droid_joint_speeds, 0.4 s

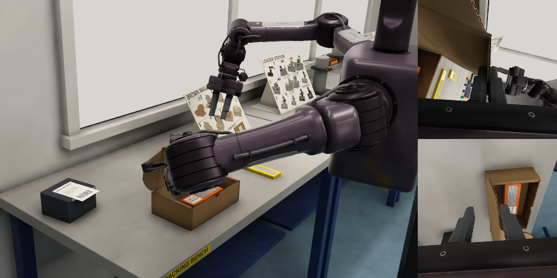R joints 111 50 -115 75 -71 30 39, 583 -301 251, 8 32 -95, -98 19 -1, 36. L joints 75 43 -111 97 22 7 -9, 574 -34 229, 48 -87 -11, 16 -4 99, 3. Torso joints 839. Base. Camera -32 1074 737, 40 -85 -36, -90 -44 4

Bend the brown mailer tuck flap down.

[0.00, 0.00, 0.00, 0.00, 0.00, 0.00, 0.00, 0.67, -0.36, -0.19, 0.00, -0.36, 0.66, 0.33, -0.59, 0.96, 0.000, 0.000, 0.000, 0.000]
